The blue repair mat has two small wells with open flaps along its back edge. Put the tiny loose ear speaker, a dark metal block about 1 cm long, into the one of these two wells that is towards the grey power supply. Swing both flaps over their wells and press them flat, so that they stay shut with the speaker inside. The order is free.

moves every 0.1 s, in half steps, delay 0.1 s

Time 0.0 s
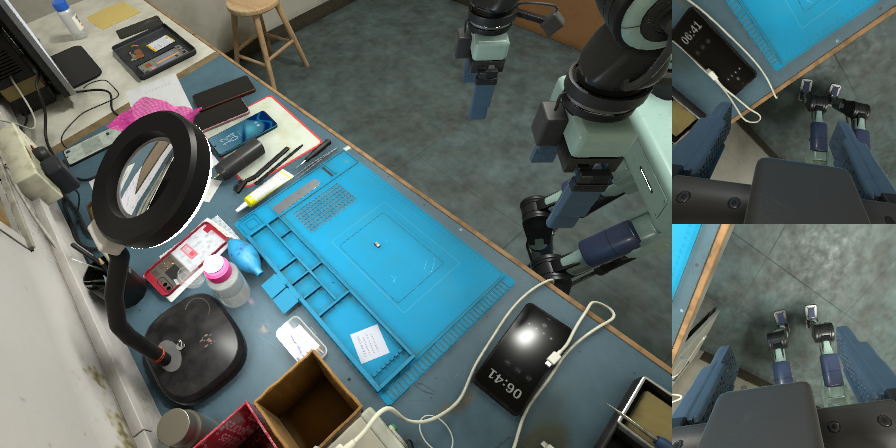C555 R548618399500600500509500600094e606535440 L555600329500600500509500600094e628524325

hold
R498492499 L498494499
R496476500e499474497 L497476501e498478499
R493456500e497448498 L495456501e497456501
R490438501501500503500e494426499 L493438500501500503500e497436501
R490434501e491418499 L491434499e497430501
R497440501500500500500e490418501 L496440500e498430499
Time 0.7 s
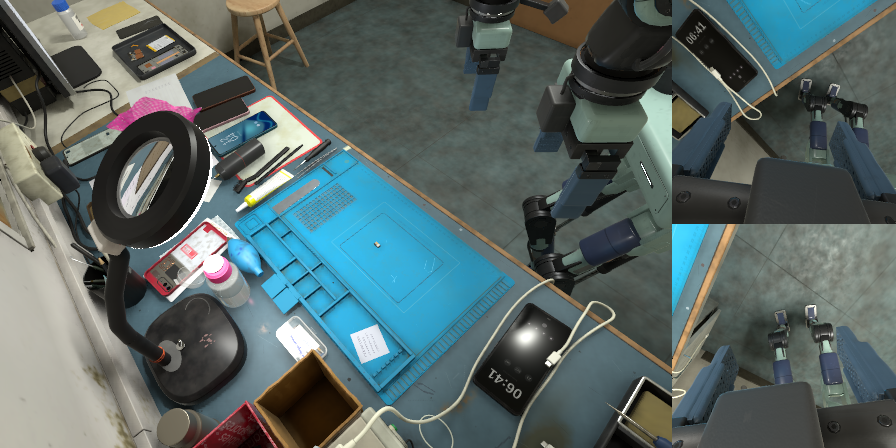C555 R547612399499600500509500600094e606529440 L554594330499600500509500600094e627519325

R504454500e486420501 L503454499e496434500
R510476499499500497500e487438499 L509476501499500497500e497450498
R509492501 L507492500
R507502500
hold
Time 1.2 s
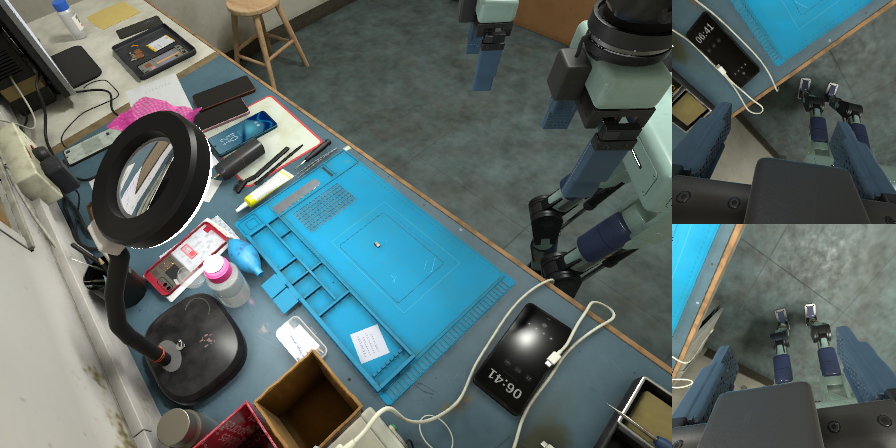C555 R547603399500600500509500600094e603515439 L554586330500600500509500600094e627507325

hold
hold
hold
L469518509502510508500
L444538516501520517500
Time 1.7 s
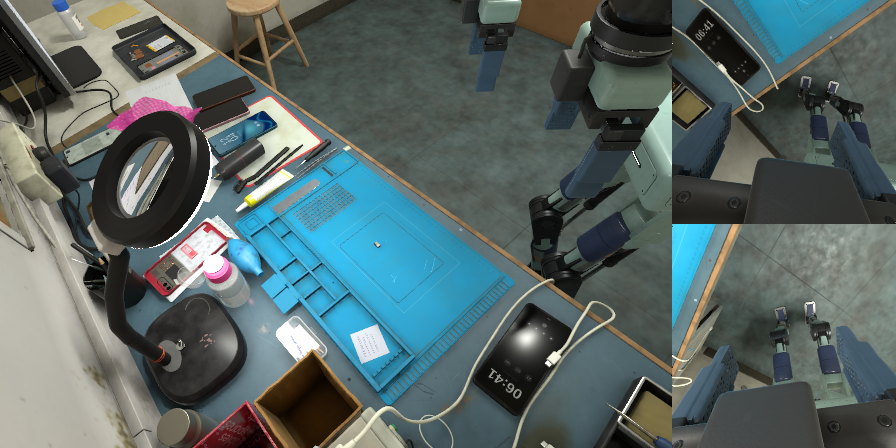C555 R548604399500600500509500600094e603515440 L555586329500600500509500600094e627507325

L418562521505530524500
L402576523505534526500
L395586524507534527500
L396590522507534527500
L399594521509534528500
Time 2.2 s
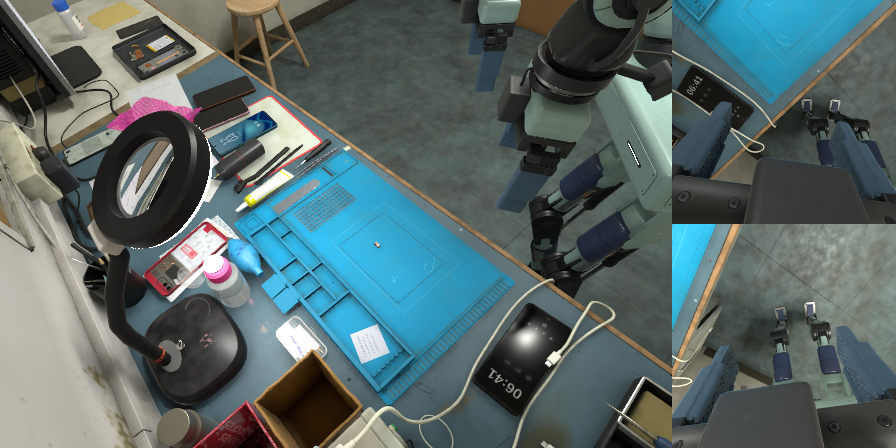C555 R548604399500600500509500600094e603515440 L540598334487599504527499596094e616510326

L403596522510534527500
L403600522510532527500
L405602523512532526500
L407604524514534527500
L411604524517536526500e421598441
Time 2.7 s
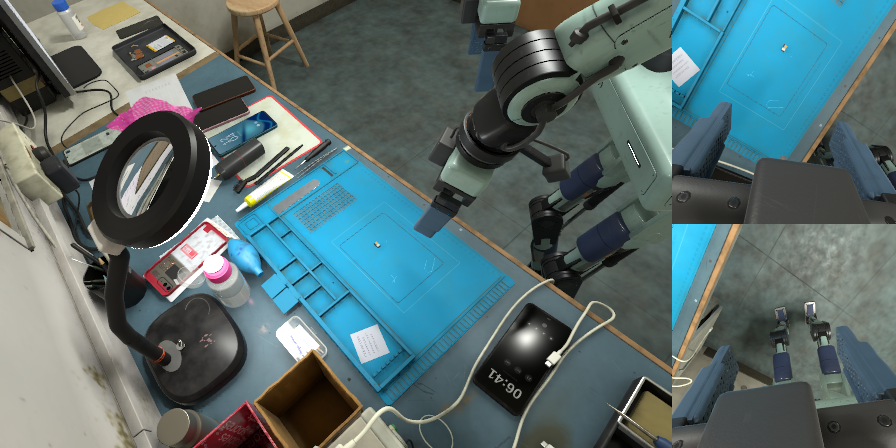C555 R548604399500600500509500600094e603515440 L521617339472595516549500587094e598519325

L418600524517536526500
L426596523520536526500
L439582524521536524500
L453568523521534524500
L471544518516524516500
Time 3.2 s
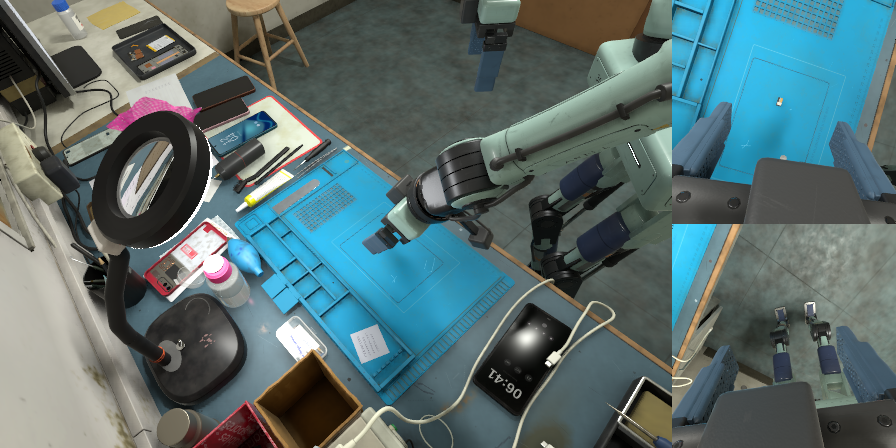C555 R548604399500600500509500600094e603515440 L505637344464586535569499572094e584540313

L483522509510514511500
L493506503
hold
hold
hold
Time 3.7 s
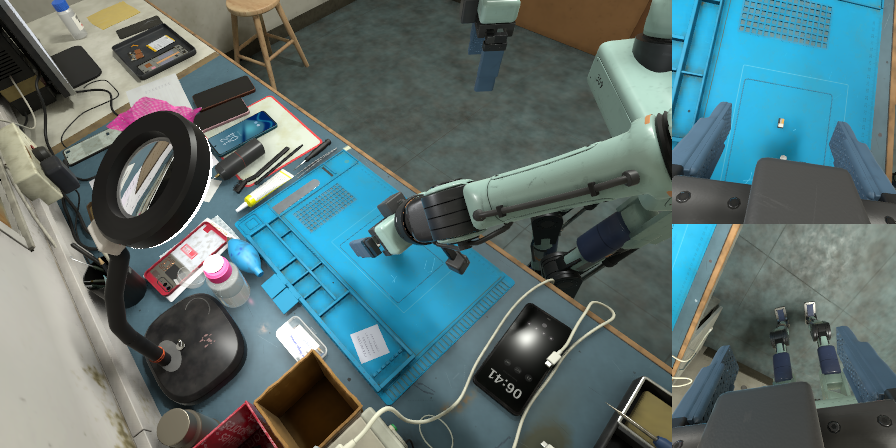C555 R548604399500600500509500600094e603515440 L501643346462581545577500564094e582550306

L497516505500500500460
L492534509500500500460
L490546513500500500460
L491548511500500500471
L495542509
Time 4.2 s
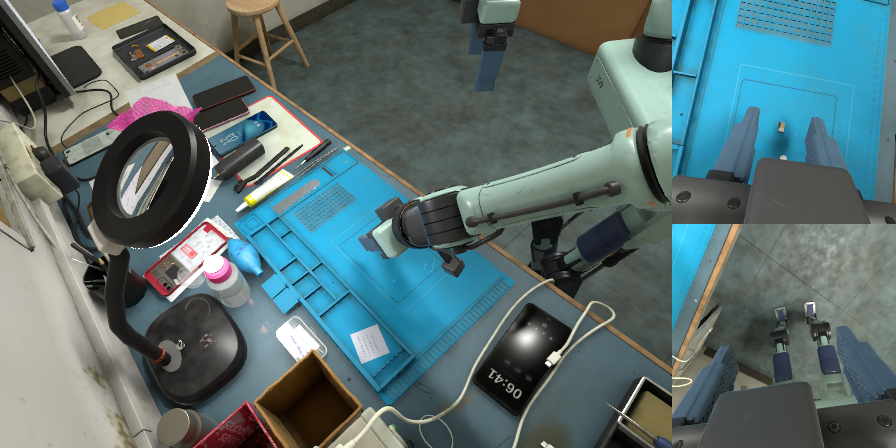C555 R548604399500600500509500600094e603515440 L500647347462581545577500564031e580554306

L497536505
L498528503
L499522502
hold
hold
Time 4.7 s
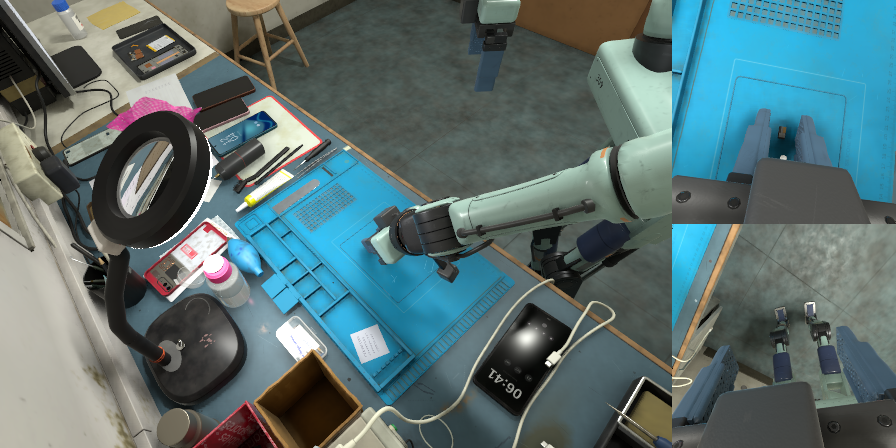C555 R548604399500600500509500600094e603515440 L500654348462581545577500564026e578559307

hold
L500502500500500500480
hold
hold
hold
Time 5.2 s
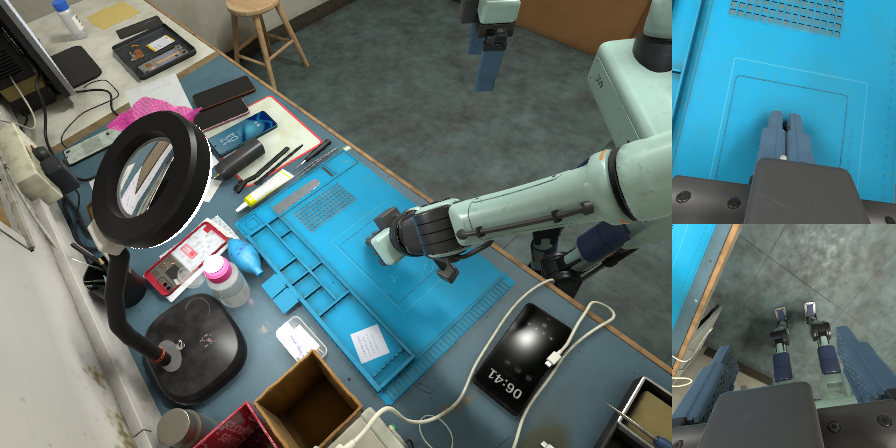C555 R548604399500600500509500600094e603515440 L500654348462581545577500564006e578559307

hold
L500502500500500500497
hold
hold
L497488498500486500505
L493476496500472500500
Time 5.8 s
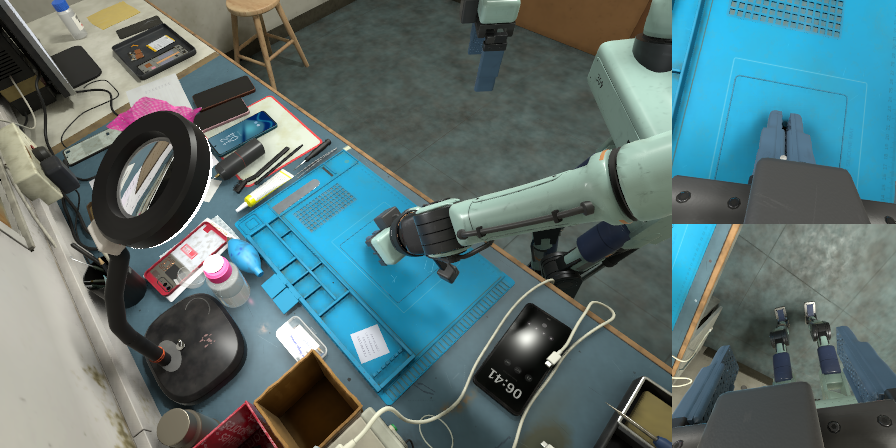C555 R548604399500600500509500600094e603515440 L500654348462581545577500564006e578559307

L486464492500460500500
L479460488500456500500
L473462484500454500500
L469466482500456500500
L476476486500466500500
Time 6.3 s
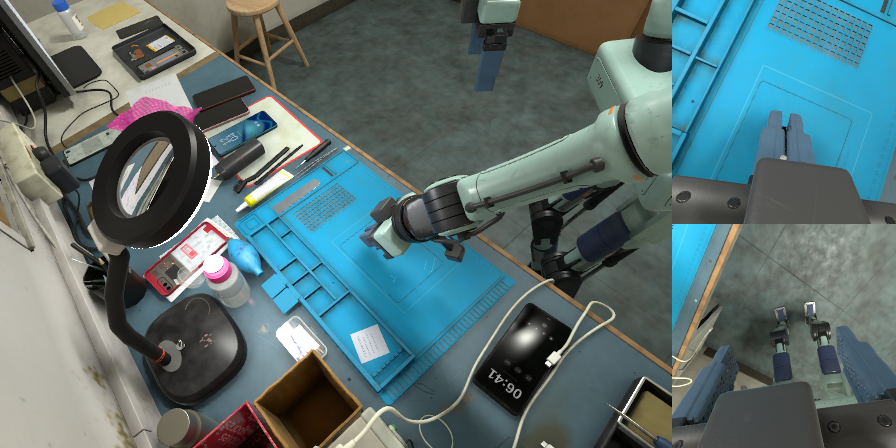C555 R548604399500600500509500600094e603515440 L496648346451581534557500582006e578550312

hold
hold
L498498496
hold
hold
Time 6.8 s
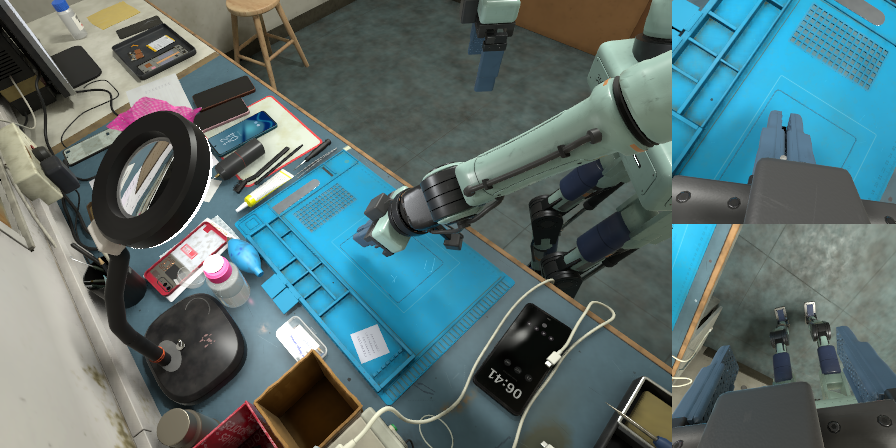C555 R548604399500600500509500600094e603515440 L494645345448581528547500588006e577546317

L488500493500486500500
L478498487500472500500
L469496482500458500500
L465494477498454499500
L465494477498452499500
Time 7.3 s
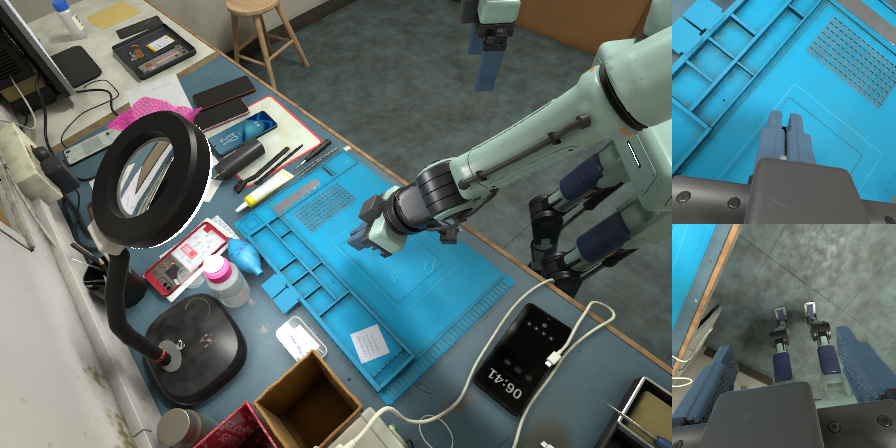C555 R548604399500600500509500600094e603515440 L490645343445581520533499594006e576545321

L464496474498452499500
L464496474499452502500
L464496474499452502500
L466496475499452502500
L465498477500454500500
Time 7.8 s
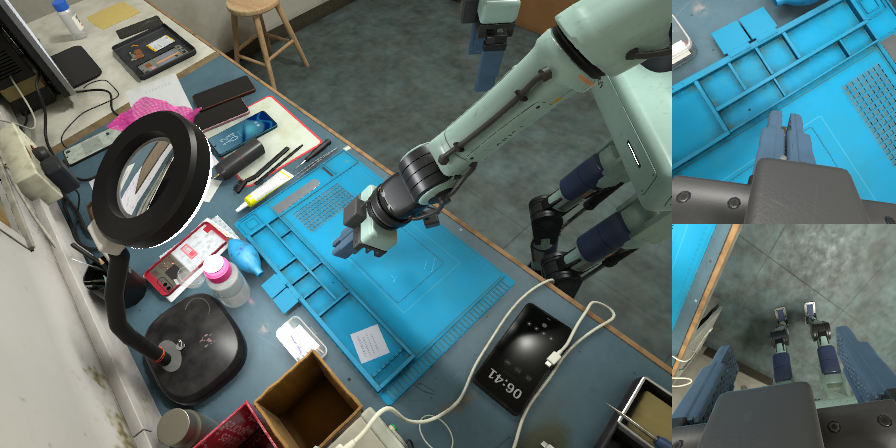C555 R548604399500600500509500600094e603515439 L483645338441581501500500600006e571543338

L465498477498454499500
L465498477498452499500
L465498477497452501500
L467498478499452502500
L467500478499454502500
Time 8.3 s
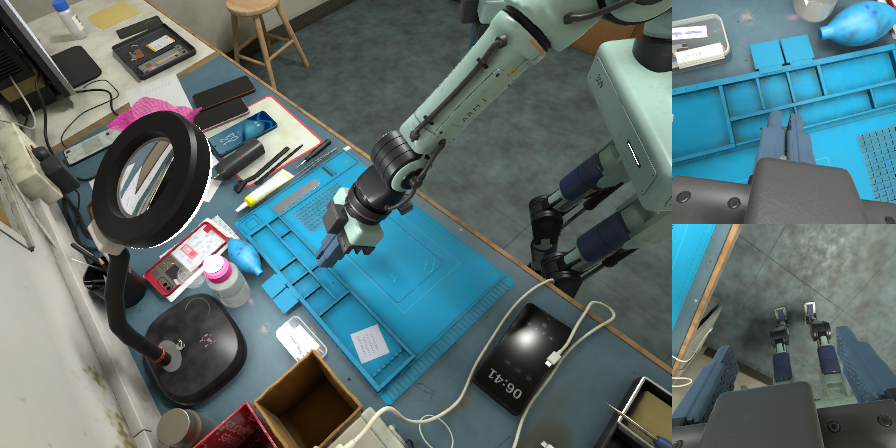C555 R548604399500600500509500600094e603515439 L476645333445581481468500595006e566550359

L467502478499454502500
L467504478499454502500
L468504479499456502500
L478504487500468500500
hold
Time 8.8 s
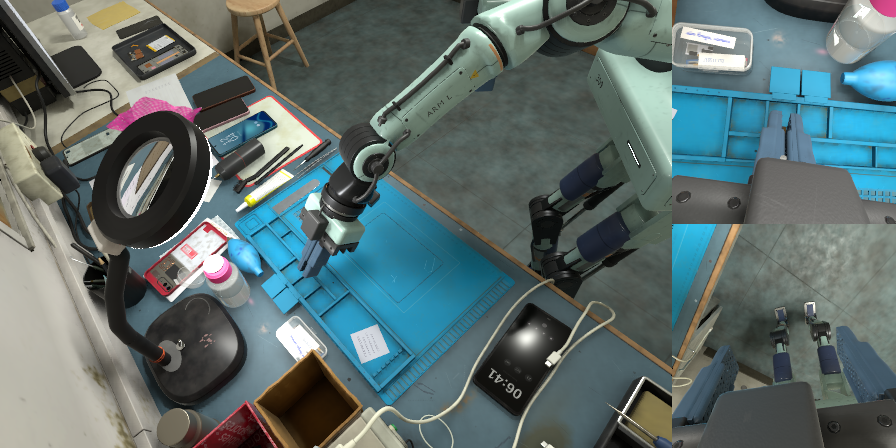C555 R548604399500600500509500600094e603515439 L470645328453581465440500580006e563567371

L497502498500492500500
hold
L500500500
hold
hold
L494516494
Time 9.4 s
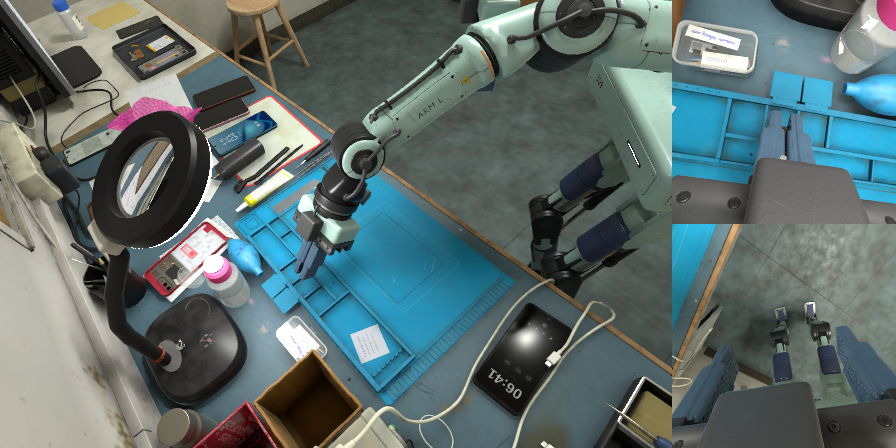C555 R548604399500600500509500600094e603515440 L469645328455581462436500577006e562572372

L489532491
L487544490
L489544491
L494536494
L498528496
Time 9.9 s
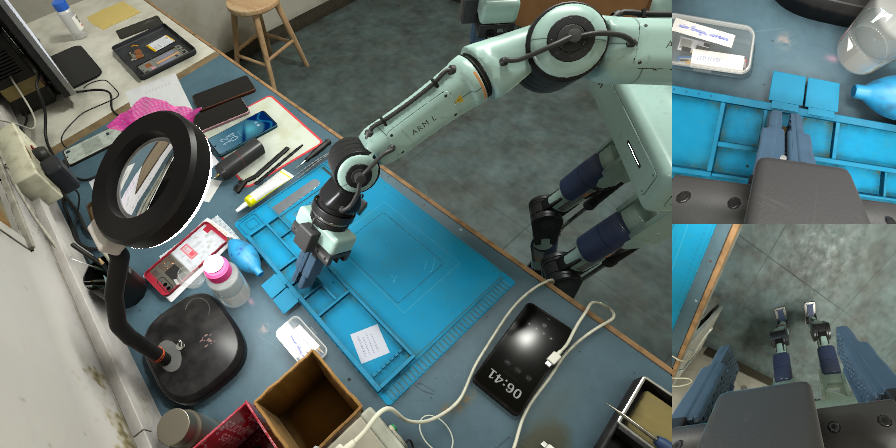C555 R548604399500600500509500600094e603515440 L467652327455581462436500577006e561578369

hold
L500510500500502500514
L500504500500502500505
hold
L500502500500500500500
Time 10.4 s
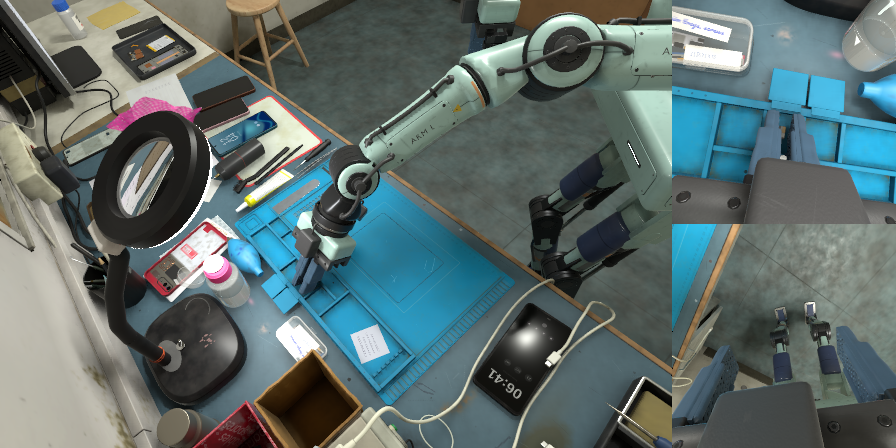C555 R548604399500600500509500600094e603515440 L467654326455581462436500577011e561580367

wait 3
L498486499
L497470498502500504500
L491456495509500512500
L488452493515500521540
L482460491523500528540
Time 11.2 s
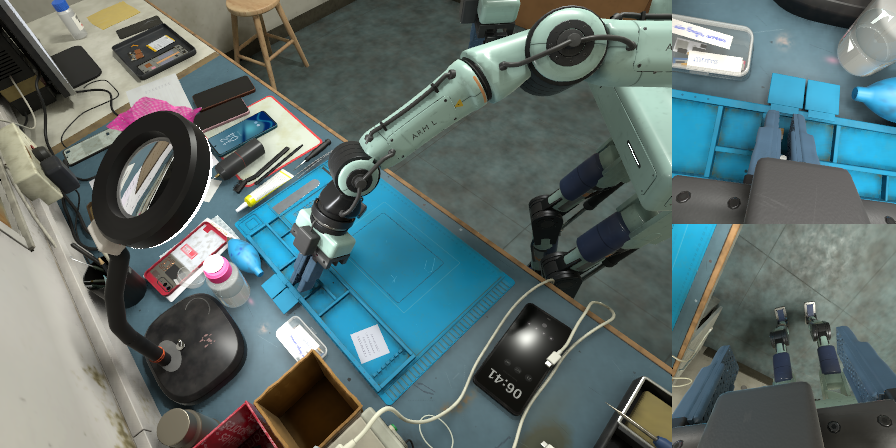C555 R548604399500600500509500600094e603515440 L466651326453581464436498577011e561577368

L478470489525500531536
L477486488525498531500
L477494488524498530500
L482498491517498522500
L490498494511498513500
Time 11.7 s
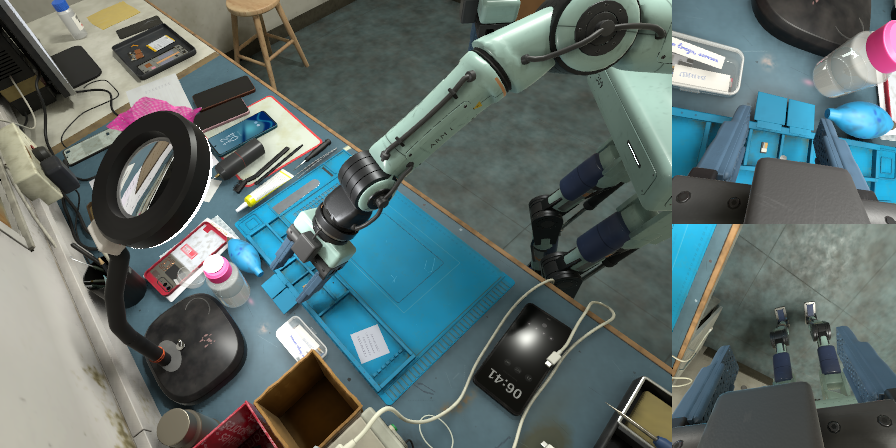C555 R548604399500600500509500600094e603515440 L462646324438575476439473574062e561567360

hold
hold
hold
hold
L493510491
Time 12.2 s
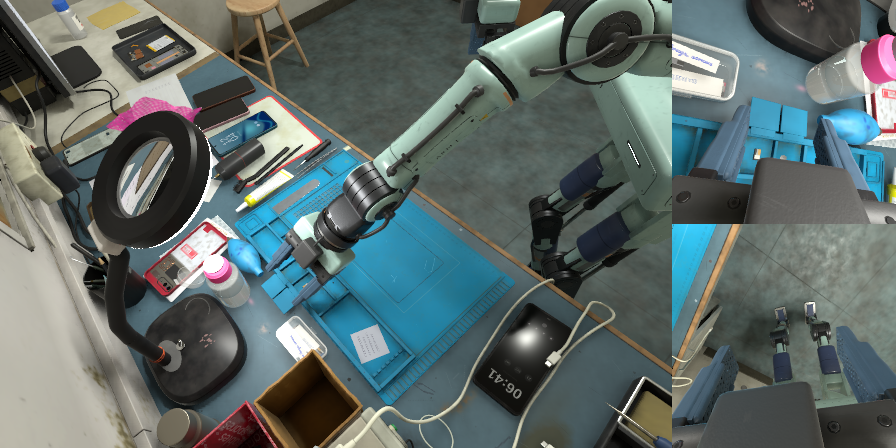C555 R548604399500600500509500600094e603515440 L461645324434572479440466572062e561565355

L485518486
L482526483
L484526488
L488524493
L492520498
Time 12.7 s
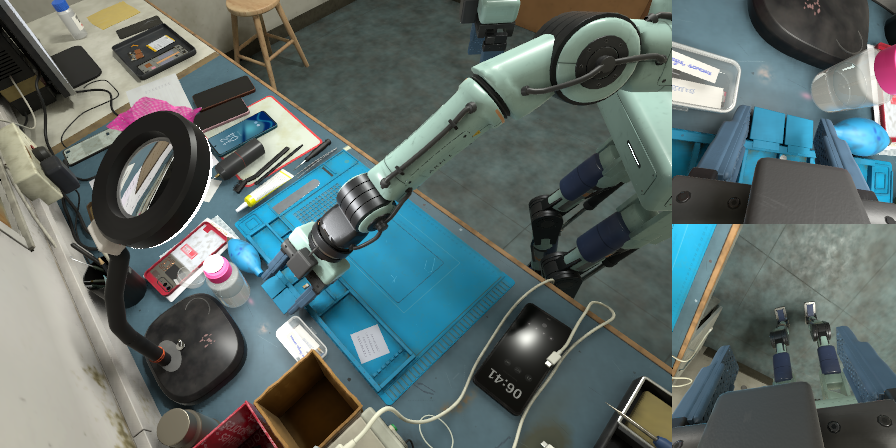C555 R548604399500600500509500600094e603515440 L458649321434572479440466572062e560571354

L495516501
L496508502
L495502504
L495496504
L495490504
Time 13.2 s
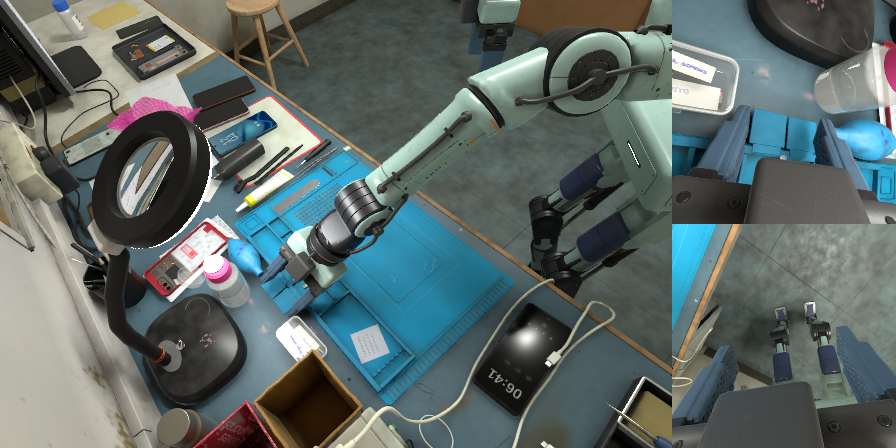C555 R548604399500600500509500600094e603515440 L457651321434572479440466572062e560575353

L497482501
L497474501
L498470503
L503470507
L507470511
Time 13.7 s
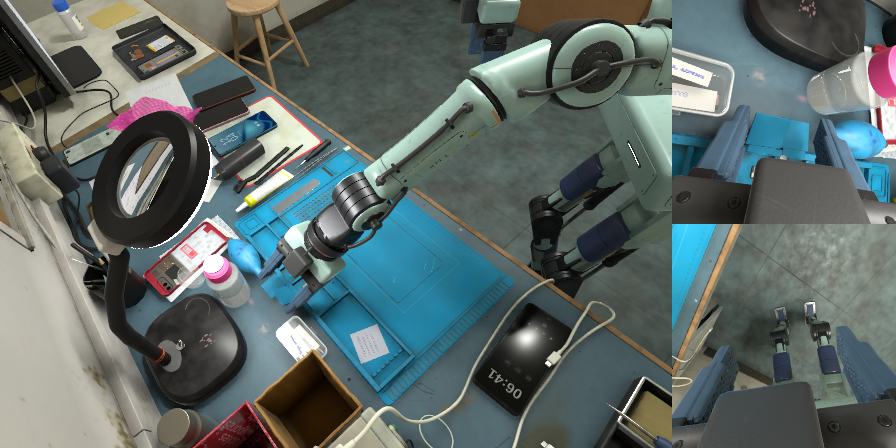C555 R548604399500600500509500600094e603515440 L457648322434572479440466572062e560573354

L514474515
L520480521
L524486526
L524494530
L522502534
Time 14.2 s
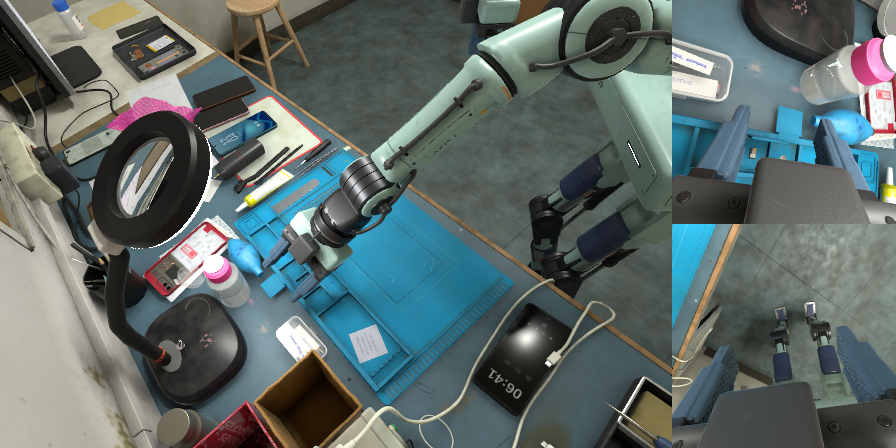C555 R548604399500600500509500600094e603515440 L461643325434572479440466572062e561565356

L518510536
L516520533
L513528529500500500500
L509528520
L506524513
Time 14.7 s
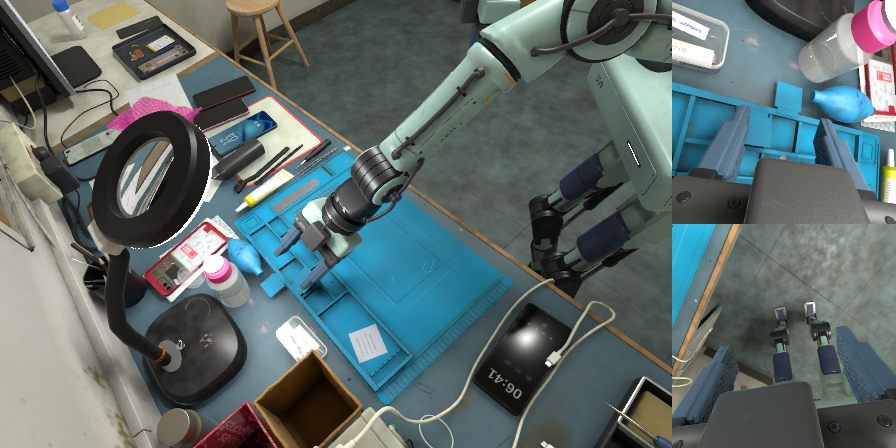C555 R548604399500600500509500600094e603515440 L464646331434572479440466572062e562562360

L503516507
L501510503
L500508500
hold
hold
L497492498505500503500
